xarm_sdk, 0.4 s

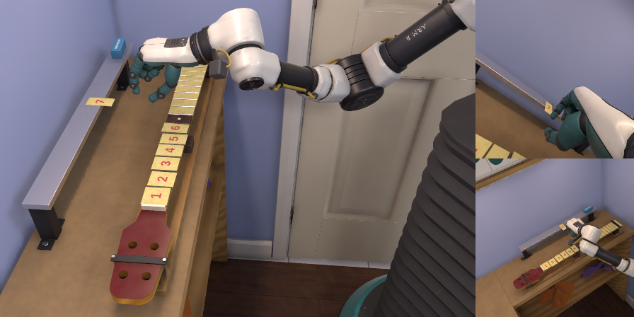R 578 -475 114, 40 -28 -87, 72 -49 49, 10, tips 15 27 123, 16 59 124, 6 44 74, -10 40 65, -21 39 59. Base. Camera 800 279 617, -37 -65 -66, -87 50 0
arm.set_servo_cartesian([578.3, -474.6, 114.3, 150.9, 0.1, 55.6])
arm.set_gripper_position(88)
arm.move_thumb(15.2, 26.6, 123.5)
arm.move_index(16.0, 59.0, 124.1)
arm.move_middle(6.2, 44.0, 73.5)
arm.move_ring(-10.3, 39.9, 65.4)
arm.move_little(-21.2, 39.1, 59.0)
base.move(0.0, 0.0, 0.0)

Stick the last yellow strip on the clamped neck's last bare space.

arm.set_servo_cartesian([596.8, -496.4, 109.9, 132.7, -0.1, 55.6])
arm.set_gripper_position(42)
arm.move_thumb(15.5, 33.9, 122.5)
arm.move_index(16.4, 56.6, 123.1)
arm.move_middle(6.3, 43.8, 73.9)
arm.move_ring(-10.3, 40.4, 65.7)
arm.move_little(-21.4, 39.1, 58.2)
base.move(0.1, -0.1, 0.0)
